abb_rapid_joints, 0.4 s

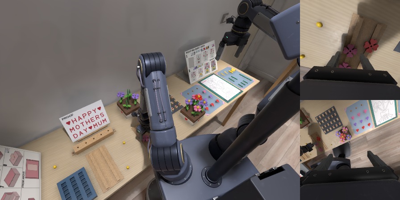R joints -36 7 -26 76 -17 100 8, 402 -252 522, 0 0 -100, 0 -100 0, 110. L joints -19 51 -28 128 10 5 23, 338 200 61, 0 0 -100, 53 -85 0, 63. Torso joints 594. Base. Camera -150 361 924, 65 -24 -73, -30 -95 4
T_ROB_R: MoveAbsJ [-36.1,7.4,-25.9,76.1,-16.8,100.5,7.6], vmax, fine, tool0;
T_ROB_R: g_MoveTo 110.0;
T_ROB_L: MoveAbsJ [-19.1,50.8,-27.7,127.8,10.1,5.0,22.5], vmax, fine, tool0;
T_ROB_L: g_MoveTo 63.2;
Set_torso [594.2];
Set_base [0.0,0.0,0.0];

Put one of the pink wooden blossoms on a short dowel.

T_ROB_L: MoveAbsJ [-18.0,52.0,-26.9,127.3,10.0,4.0,22.4], vmax, fine, tool0;
